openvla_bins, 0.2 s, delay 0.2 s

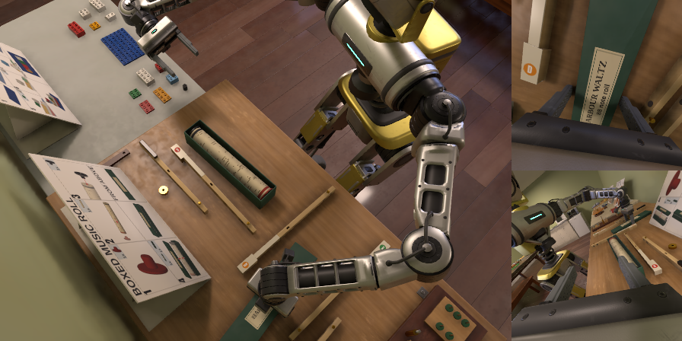R -200 -298 1068, 70 70 -11, -71 69 -10, 76. L 34 321 970, -3 46 89, 78 56 -26, 86. Base. Camera 1805, 3 -46 -89

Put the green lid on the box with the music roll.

128 128 128 128 128 128 177 128 128 128 128 128 128 107 128 128 128
